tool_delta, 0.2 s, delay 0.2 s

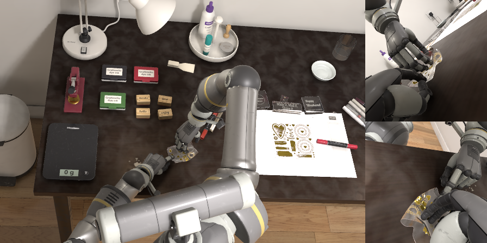R 227 1578 980, 23 96 13, -73 26 -64, 40, tips 12 15 104, 18 65 106, 3 70 106, -11 64 102, -23 65 92. L 127 1614 899, 21 93 32, -51 38 -78, 0, tips 27 -65 80, 25 -95 101, 5 -33 54, -8 -32 50, -18 -32 46. Camera 2360, 10 82 56, 99 -12 0

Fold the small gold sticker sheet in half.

R502493508500500500496t500500500i499498499m501494499l501500500 L500500501500500500500t500500500i499505502m499500500r500500500l500501501
